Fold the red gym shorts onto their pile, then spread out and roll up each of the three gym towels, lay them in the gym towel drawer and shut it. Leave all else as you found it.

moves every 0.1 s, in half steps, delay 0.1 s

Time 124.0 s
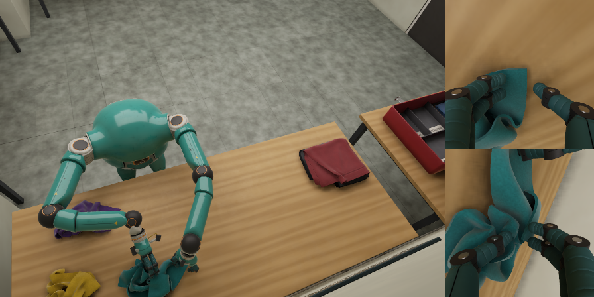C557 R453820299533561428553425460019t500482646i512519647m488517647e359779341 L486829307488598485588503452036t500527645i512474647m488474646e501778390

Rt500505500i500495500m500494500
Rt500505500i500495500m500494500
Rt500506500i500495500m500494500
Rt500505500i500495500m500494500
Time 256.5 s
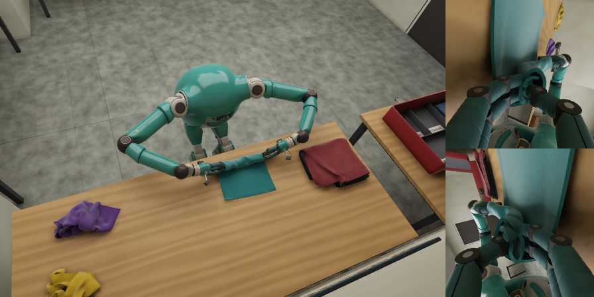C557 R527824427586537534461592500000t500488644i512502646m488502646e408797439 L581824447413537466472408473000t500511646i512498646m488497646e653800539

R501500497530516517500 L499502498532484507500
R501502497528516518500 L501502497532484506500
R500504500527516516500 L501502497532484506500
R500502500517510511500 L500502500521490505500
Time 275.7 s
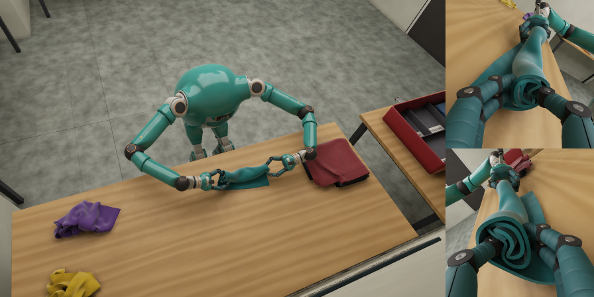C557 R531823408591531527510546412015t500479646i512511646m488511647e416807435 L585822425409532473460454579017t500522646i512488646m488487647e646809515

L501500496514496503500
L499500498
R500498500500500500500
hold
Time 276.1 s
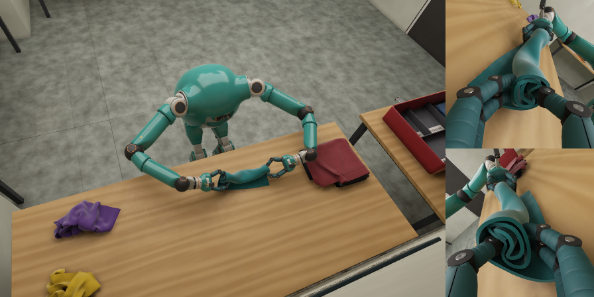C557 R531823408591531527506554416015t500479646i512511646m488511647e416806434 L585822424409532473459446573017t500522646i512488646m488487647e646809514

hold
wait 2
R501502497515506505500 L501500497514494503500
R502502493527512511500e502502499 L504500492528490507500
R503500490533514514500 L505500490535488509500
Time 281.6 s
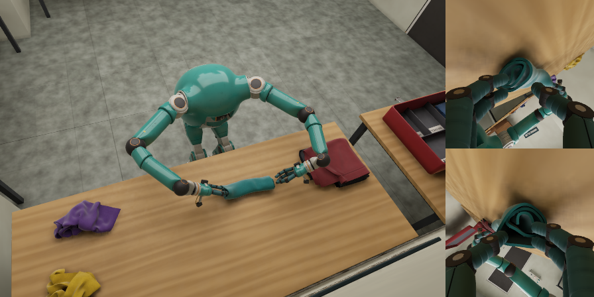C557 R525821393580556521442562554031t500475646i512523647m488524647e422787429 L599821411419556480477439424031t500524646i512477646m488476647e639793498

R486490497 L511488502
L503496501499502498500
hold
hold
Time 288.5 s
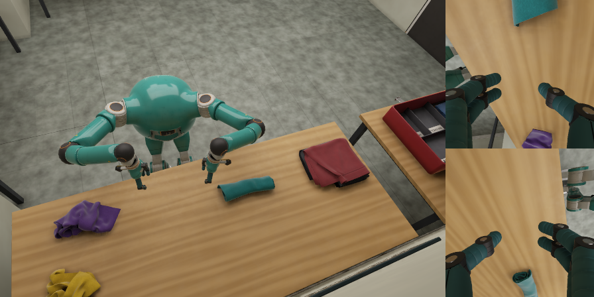C557 R435793389518598501493500600049t500466646i512533647m488533647e359768405 L503793398482598499506500400050t500534646i512467646m488467647e558768448

B504460485
B504461485
B504461486
B504462487
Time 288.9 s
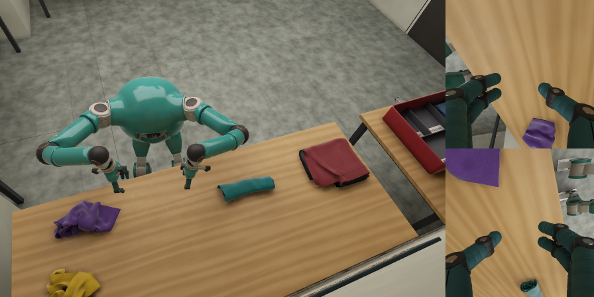C557 R412793385518598501497500600049t500466646i512533647m488533647e338768404 L481793391482598500501500400050t500534646i512467646m488467647e539768438

B504463487
B504465487
B504466488
B504467488
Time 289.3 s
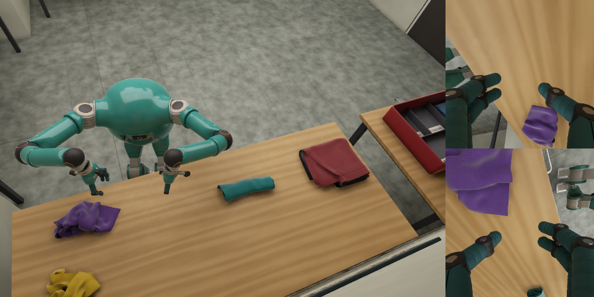C557 R391793381518598500501500600049t500466646i512533647m488533647e318768404 L460793384482598501497500400050t500534646i512467646m488467647e520768430

B503468489
B503470489
B503471490
B503473490
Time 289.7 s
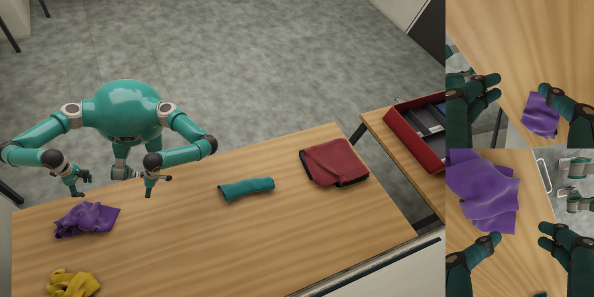C557 R373793379518598499505500600049t500466646i512533647m488533647e300768404 L442793380482598502494500400050t500534646i512467646m488467647e503768423

B503475491
B502478492
B502480493
B502482493
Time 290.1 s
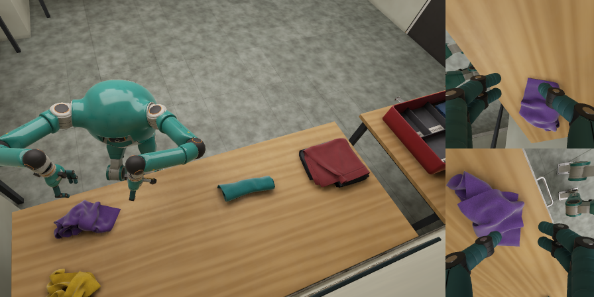C557 R359793377518598499508500600049t500466646i512533647m488533647e287768404 L427793376482598502491500400050t500534646i512467646m488467647e490768418

B502483494
B502486495
B501488496
B501491497
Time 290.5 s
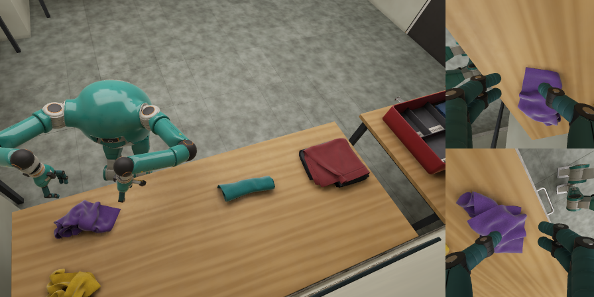C557 R349793377518598499509500600049t500466646i512533647m488533647e278768405 L418793374482598502489500401050t500534646i512467646m488467647e481768415

B501493497
B501496498
hold
hold
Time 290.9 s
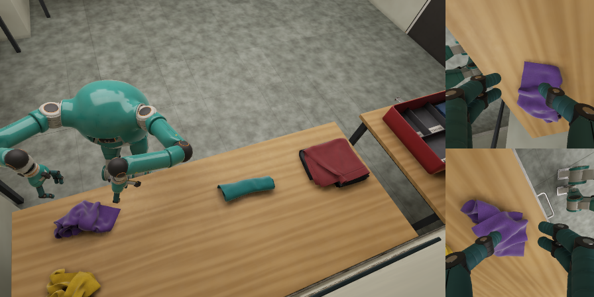C557 R345793376518598498510500599049t500466646i512533647m488533647e274768405 L414793374482598502488500401050t500534646i512467646m488467647e477768413

R513520500500496500500t500499500m500501500 L492520496t500499500i500501500m500501500
R520540497500492500500 L481540490500502500500t500496499i500503500m500503499
R521550494503490501500 L478550487t500499500i500500501m500501500
R521550493503490501500 L478550487503502501500t500494499i500504499m500504499
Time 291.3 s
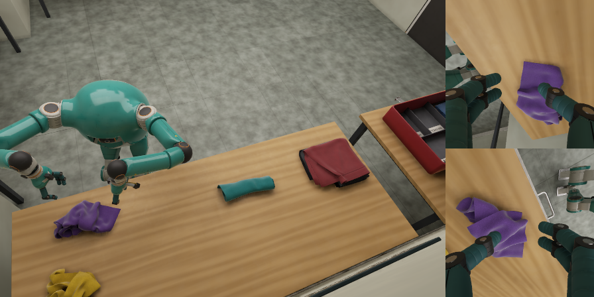C557 R348798376518598499507500600050t500466646i512533647m488533647e275771404 L412797373482598503488500401048t500533645i512468646m488468647e477770412

R523550494502492499500 L479550488503502501500t500501500i500500501m500500501
R523548494500492500500 L481548488500502500500i500501500
R524548496500490500500 L480548490500504500500i500499500m500499500
R522546496502490499500e514516491 L479548488e490518491
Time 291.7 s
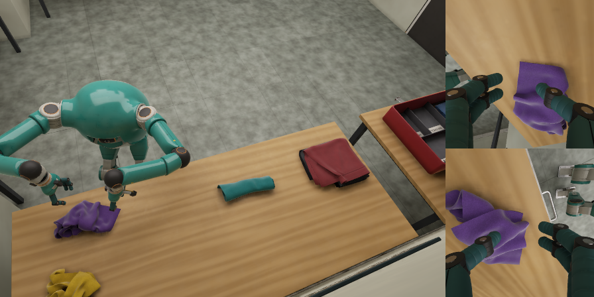C557 R352808375517599502501498600050t500466646i512533647m488533647e277776401 L407808370482598504486502401045t500531645i512469647m488469647e475775409

R521548494502492499500 L480550490501502502500e492514490
R521544494501492502500 L481544490501502502500e490518491
R514528497 L489528493
R504508501500498500500
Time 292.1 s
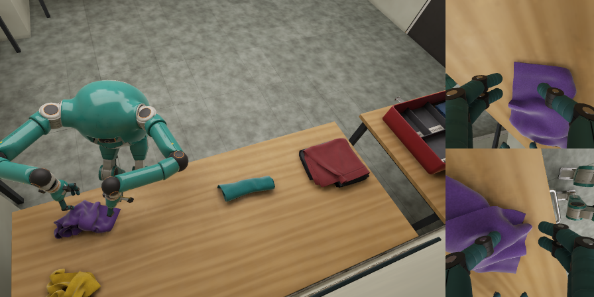C557 R357819374516599504494497600050t500466646i512533647m488533647e281781399 L403818368482598505484502401047t500533645i512469646m488469646e473779407

hold
hold
hold
hold
R497494503t500503500i500498500m500498500 L499508498
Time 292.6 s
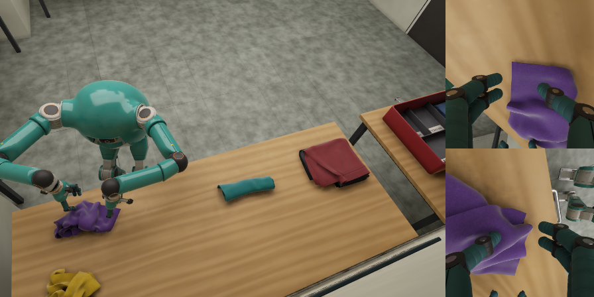C557 R358820374516599504493497600050t500466646i512533647m488533647e281782399 L403819367481598505484502401047t500533645i512469646m488469646e472780407

R494490506t500507499i500494499m500494499 L499516496
R494498513t500503499i500497499m500497499 L499522496
R493510517t500499500i500500499m500499500 L501522497
R493518511i500502500m500502500 L502518499
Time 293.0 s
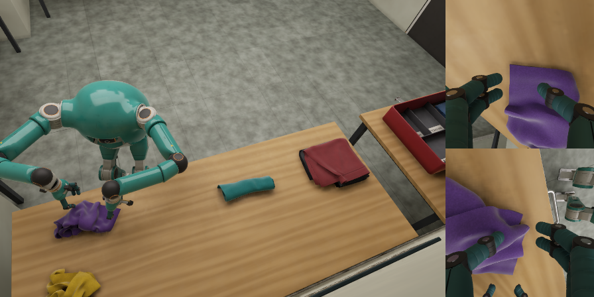C557 R357819376516599504493497600042t500470645i512529646m488530646e280781399 L402823367481598505484502401047t500533645i512469646m488469646e472782406

R497520503 L500512500
R500522500m500501500 L500510500
R500524500 L500510500
R500524500 L500512500
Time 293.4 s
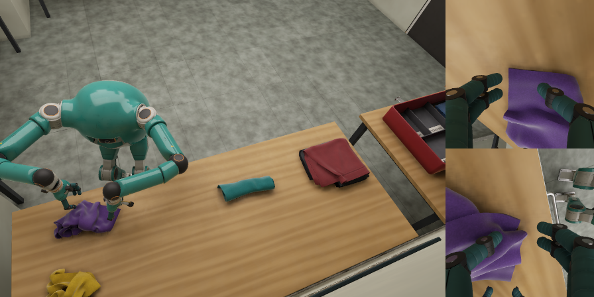C557 R356824377516599504493497600047t500467645i512531646m488531646e278783400 L402826367481598505484502401047t500533645i512469646m488469646e473783406

R500522500 L500512500
R500522500 L500512500
R500522500 L500510500
R500514500 L500506500
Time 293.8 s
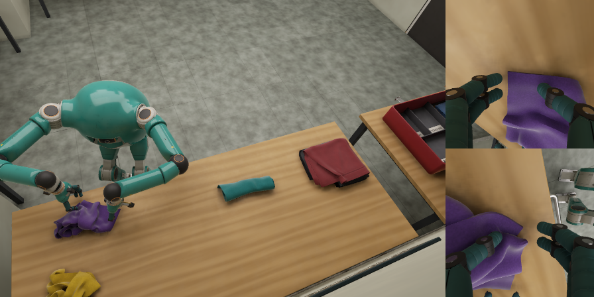C557 R356829377516599504493497600047t500467645i512531646m488531646e278786400 L402828367482598505484502401047t500533645i512469646m488469646e473784406

hold
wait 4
L498498501
Rt500501500
hold
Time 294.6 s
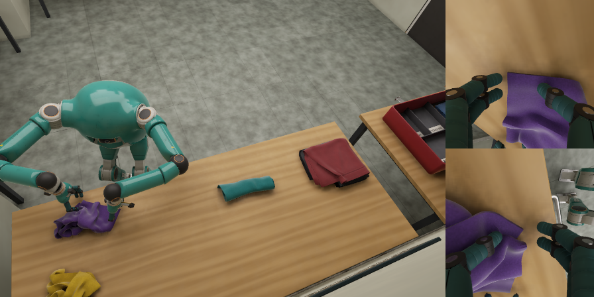C557 R356830377516599504493497600047t500467645i512531646m488531646e277787400 L402828367481598505484502401047t500533645i512469646m488469646e473785406

hold
R500502500 L500502500
R502504499 L500504500
R502506499 L500506500
R500506500 L498506501
R500506500 L498506501
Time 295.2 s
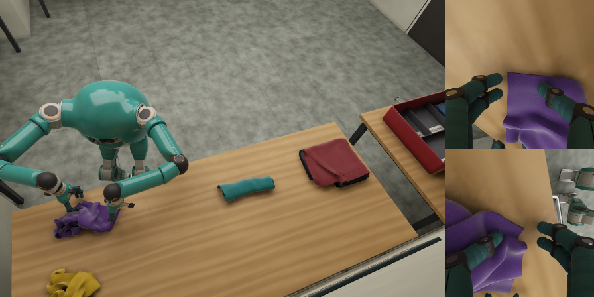C557 R356830377516599504493497600046t500468645i512531646m488531646e278787400 L402829367481598505484502401047t500533645i512469646m488469646e473785406

R500506500 L498506501
R503506501t500499500 L500506500
L500506500
L500504500
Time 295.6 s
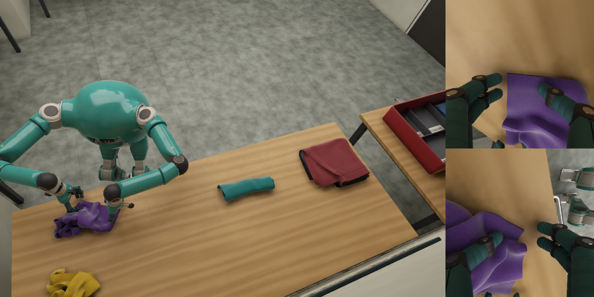C557 R356831377516599504493497600046t500468645i512531646m488531646e278788400 L402830367481598505484502401047t500533645i512469646m488469646e473786406

hold
L500502500
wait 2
Rt500505500i500496500m500496500 Lt500496500i500505500m500504500
hold
Ri500496500m500496500 Lt500496500m500504500
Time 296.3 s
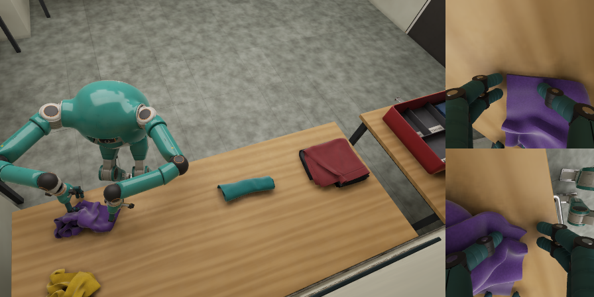C557 R356831377516599504493497600044t500469645i512530646m488530646e278788400 L402831367481598505484502401044t500531645i512470646m488470646e473786406

Rt500505500i500496500m500496500 Lt500496500i500505500m500504500
Rt500505500i500496500m500496500 Lt500496500i500504500m500504500
Rt500505500i500496500m500496500 L500502500t500496500i500504500m500504500
Rt500505500i500496500m500496500 Lt500496500i500504500m500504500
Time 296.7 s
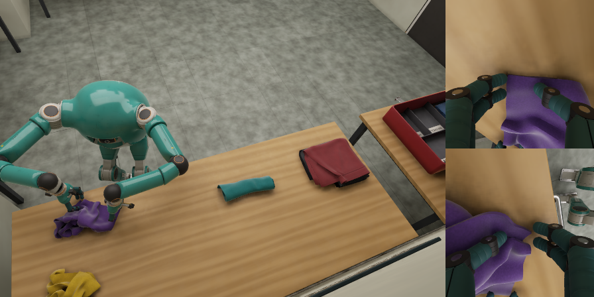C557 R356831377516599504493497600033t500474645i512525646m488525646e278788400 L402831367481598505484502401034t500527645i512476646m488475646e473786406

Rt500505500i500496500m500496500 L498504501t500496500i500504500m500504500
Rt500505500i500496500m500496500 Lt500496500i500504500m500504500
Rt500505500i500496500m500496500 L500504500t500496500i500504500m500504500
Rt500505500i500496500m500496500 L500504500502500499500t500496500i500504500m500504500
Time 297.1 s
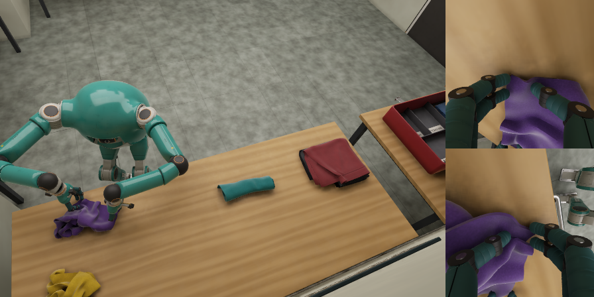C557 R356831377516599504493497600024t500480645i512520646m488521646e278788400 L402831367481598505484502401026t500523645i512480646m488479646e473786406

Rt500505500i500496500m500496500 Lt500496500i500504500m500504500
R500502500t500505500i500496500m500496500 Lt500496500i500504500m500504500
R500504500t500505500i500496500m500496500 L500506500t500496500i500504500m500504500
Rt500505500i500496500m500496500 Li500504500m500504500
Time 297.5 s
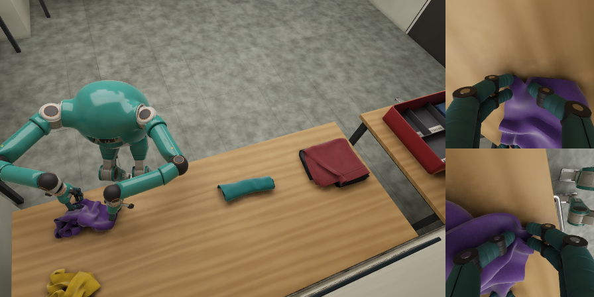C557 R356832377516599504493497600014t500485645i512516646m488517646e278788400 L402831367481598505484502401018t500519645i512484646m488484646e473786406

Rt500505500i500496500m500496500 Lt500496500i500504500m500504500
R500504500t500505500i500496500m500496500 L501504502i500505500m500505500
Rt500505500i500496500m500496500 Lt500496500m500505500
Rt500505500i500496500m500495500 Lt500501500i500505500m500506500
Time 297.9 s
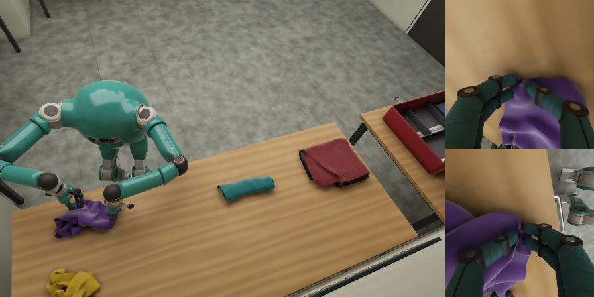C557 R356832377517599504493497600005t500490646i512512646m488513647e278788400 L401831367482598505484502401013t500517645i512489647m488486647e473786406

Rt500505500i500496500m500495500 L500506500i500505500m500507499
Rt500503500i500495500m500495500 Li500505500m500508499
R500506500t500500499i500495500m500494499 Li500505500m500508499
R500506500t500500499i500495500m500493499 Li500505500m500504499
Ri500494499m500493499 L501504497i500505500m500503498
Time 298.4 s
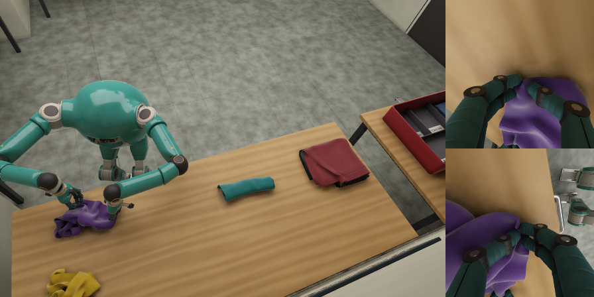C557 R356832377517599504493498600000t500492646i512508647m488510647e278788400 L402831367482598505484502401010t500519645i512494647m488489649e473786406

Ri500494499m500493499 Li500501500m500506498
R499504498i500494499m500495499 Lt500489496i500508496m500514495
Rt500512495i500491496m500490495 L499506498t500478490i500515491m500522490
Rt500523488i500484491m500482490 Lt500471485i500521487m500527486
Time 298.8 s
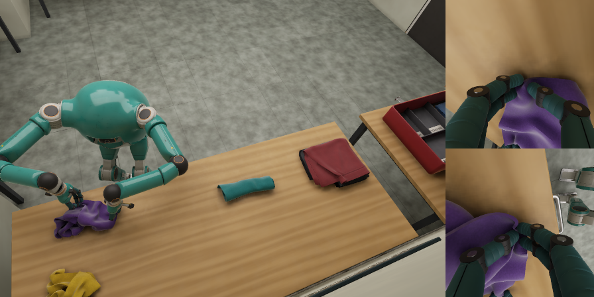C557 R356832377517599504493497600000t500490646i512504647m488507648e278788400 L402831367482598505484502401007t500518645i512498646m488490648e473786406

Rt500530481i500478487m500475486 Li500518489
Rt500528482i500481489
Rt500526483i500487492
Lt500475487
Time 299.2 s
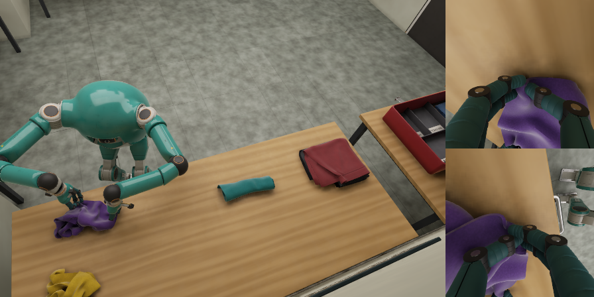C557 R356832377516599504493497600000t500499642i512493641m488507647e277788400 L401831367482598505484502401000t500513643i512500644m488494647e473786406

Rt500520487
Ri500490494
hold
R500498500 L502498499
R500488500 L503488501
R498478501 L503480501
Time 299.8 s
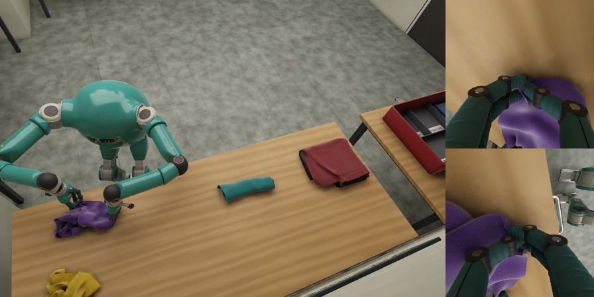C557 R356831377516599504493497600000t500502641i512494641m488500645e278788400 L402831367482598506484503401000t500513643i512500644m488497645e473786406

R498474501i500488494m500489494 L503476503t500482492i500513493m500515492
R498474501 L503474503t500488495i500509496m500510495
R499476503t500516489i500487493m500488494 L503474503t500492497i500506497m500507496
R499476503t500517489i500485491m500486492 L503474501i500506497
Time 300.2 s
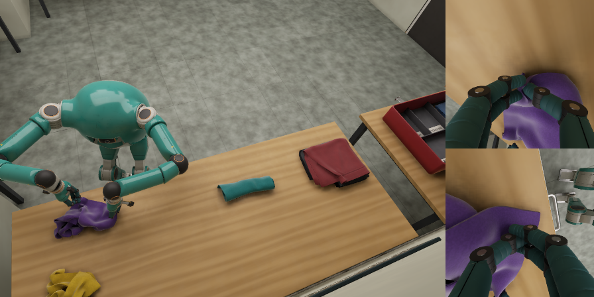C557 R356826377516599504493497600000t500505640i512494642m488494642e278786400 L402825368482598506484503401000t500514643i512500645m488497646e473784406

R498476501t500517490i500485492 L503474501t500491497m500508496
R498474501m500486492 L503476503499500498500
R499476503t500489505i500510504m500510504 L503476503
R499476503 L503476503i500507497e501480504
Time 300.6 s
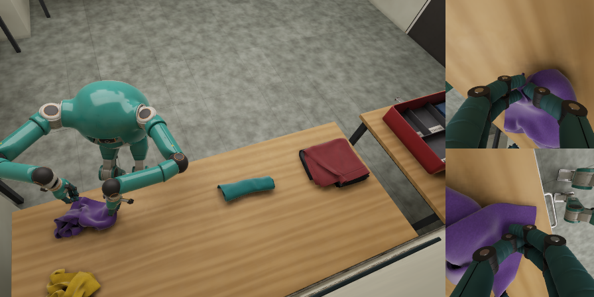C557 R356820378517599504493497600000t500506641i512494643m488494643e278783400 L403820368482598505484502401000t500514644i512499645m488497646e473782407

R499476503m500509503 L503476503
R501482502 L501482502
R500492500 L501492502
Lm500509496
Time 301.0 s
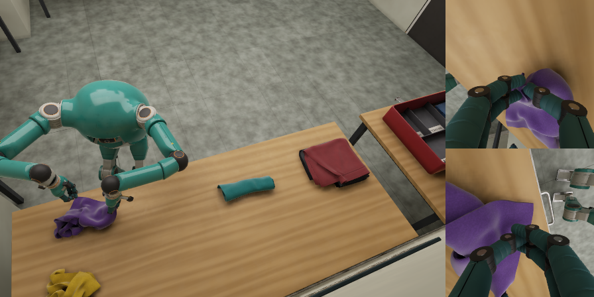C557 R356816378516599504493497600000t500504642i512497644m488497644e278781400 L404816369482598505484502401000t500514644i512499645m488497646e473778407

hold
hold
Lt500490496
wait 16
R501506502499506503500
R501512504499510503500t500488504i500512504m500512504
R502514506499510504500t500478505i500523505m500519504
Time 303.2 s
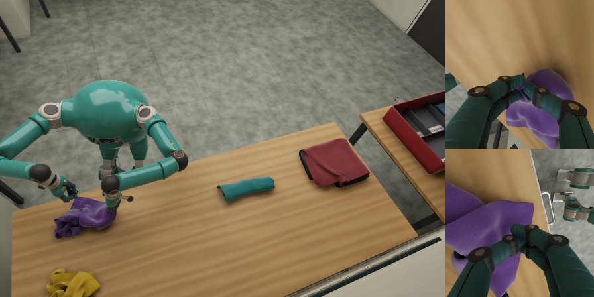C557 R355817378516599503495497600000t500503642i512496643m488496643e279781400 L404816369482598505484502401000t500514644i512499645m488497646e473778407

R502514506499510504500t500470504i500528504m500532504
R503514503t500465504i500534504m500531504
R503514503m500528505
R501514504500502500500i500518501m500518501
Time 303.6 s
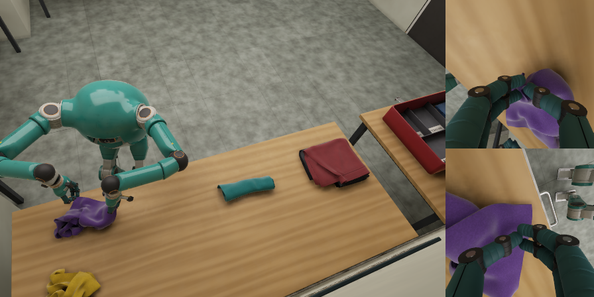C557 R356820379513599502501498600012t500484644i512514645m488514646e279781400 L404816369482598505484502401000t500514644i512499645m488497646e473778407

R501514504t500494500
R501514502i500503500m500506500
R501514502e498502501
R501514502e498502501
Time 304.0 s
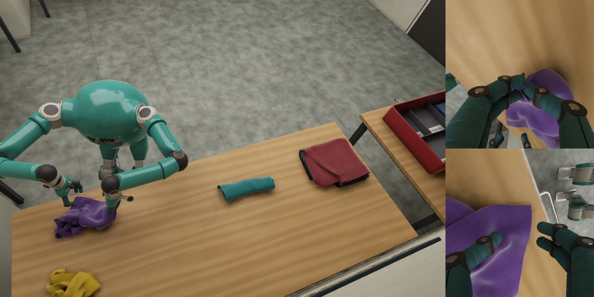C557 R356823380513599502502498600047t500467645i512531646m488531647e279783400 L404816369482598505484502401000t500514644i512499645m488497646e473778407

R500514500e498504501
R500516500e498504501
R500516500
R500514500
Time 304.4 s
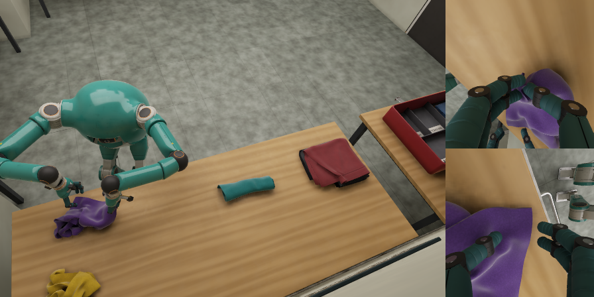C557 R356826380513599502502498600047t500467645i512532646m488532647e278784400 L404815369482598505484502401000t500514644i512499645m488497646e473778407

R500514500
R500516500
R500516500
R500510500
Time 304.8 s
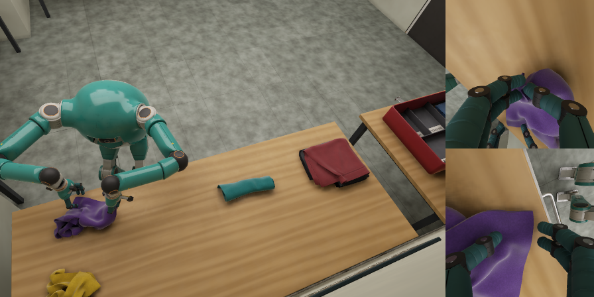C557 R356829380514599502502498600047t500467645i512532646m488532647e278785400 L404816369482598505484502401000t500514644i512499645m488497646e473778407

hold
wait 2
R500502500
R502506499
R502508499
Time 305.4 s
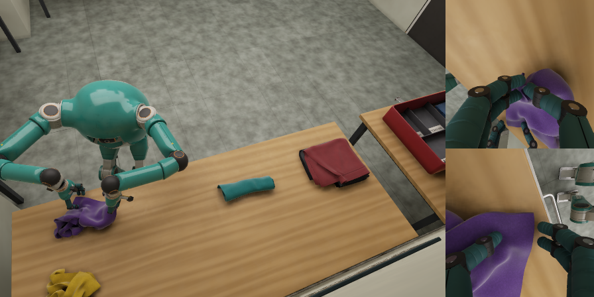C557 R356831380514599502502498600047t500467645i512532646m488532647e278786400 L404816369482598505484502401000t500514644i512499645m488497646e473778407

R500506500
R501506502
R500508500
R502508499
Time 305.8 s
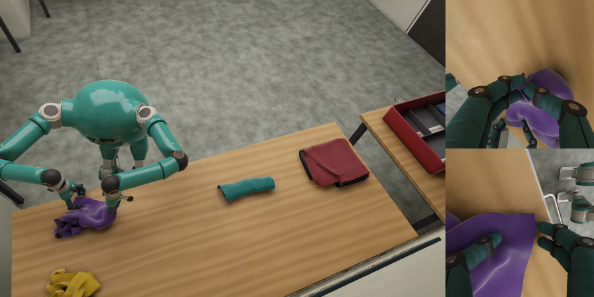C557 R357832380514599502502498600047t500467645i512532646m488532647e278787400 L404816369482598505484502401000t500514644i512499645m488497646e473778407

hold
Rt500499501
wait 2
R501506502t500504501i500496501m500495500
Rt500504500i500496500
Rt500505500i500495500m500495500
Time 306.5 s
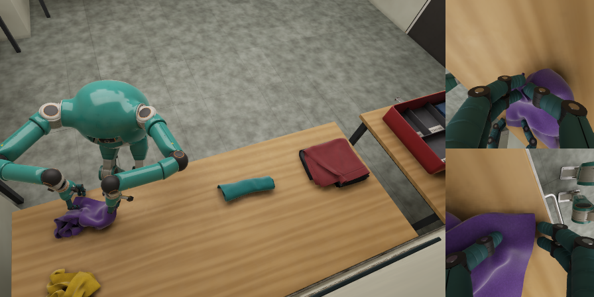C557 R357832380514599501502499600045t500468646i512531647m488530647e278787400 L404816369482598505484502401000t500514644i512499645m488497646e473778407

R500506500t500505500i500495500m500495500
Rt500505500i500495500m500495500
Rt500505500i500495500m500495500
Rt500505500i500495500m500495500
